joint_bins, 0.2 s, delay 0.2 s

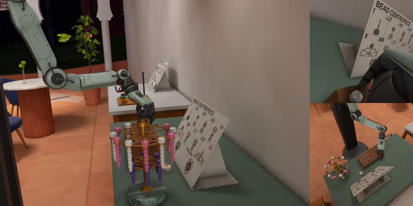R joints -19 11 79 -36 -75 70, 616 70 140, 2 -2 -100, 70 -72 2, 21, tips 19 29 148, 20 84 150, 8 52 89, -13 49 79. Torso joints 819. Camera 400 -1418 594, 17 96 -23, 98 -19 -5

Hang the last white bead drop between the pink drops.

128 129 126 128 129 129 42 128 128 128 128 127 127 128 128 128 128 128 128 128
